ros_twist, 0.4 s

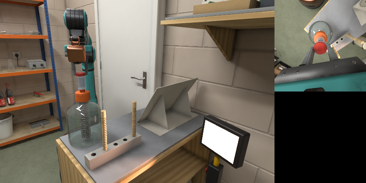R 593 -290 369, 0 0 -100, 47 88 0, 42. Camera 1347 -599 517, -72 63 -29, 65 76 1

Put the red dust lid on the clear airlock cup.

twist: {linear: {x: -0.002, y: 0.003, z: -0.009}, angular: {x: 0.00, y: 0.00, z: 0.00}}
gripper: {position: 0.031}
